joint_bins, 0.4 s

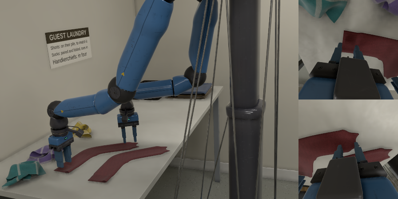R joints -25 3 83 0 -87 80, 418 -59 38, 0 0 -100, -82 -57 0, 38. L joints 1 23 57 0 -78 0, 565 227 38, 3 0 -100, 3 -100 0, 39. Torso joints 833. Base. Camera -318 1105 601, 45 -85 -27, -89 -45 -8

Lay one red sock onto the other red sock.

129 129 115 128 140 127 102 126 139 98 129 143 130 105 128 128 128 128
